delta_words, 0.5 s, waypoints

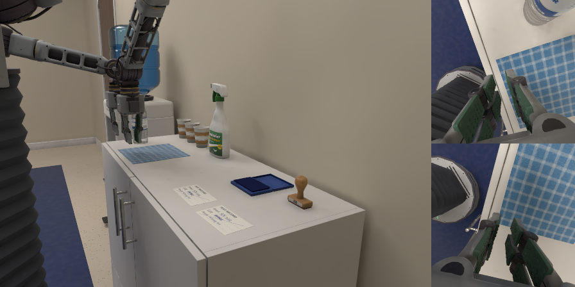R -285 261 1122, 1 100 -1, 87 -1 49, 20. L -368 262 1257, -1 100 0, 88 0 47, 20. Camera 352, 0 24 97, 100 0 0

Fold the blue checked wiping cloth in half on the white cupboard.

R left 1 down 10 away 2 ccw 1 L right 2 down 9 ccw 1
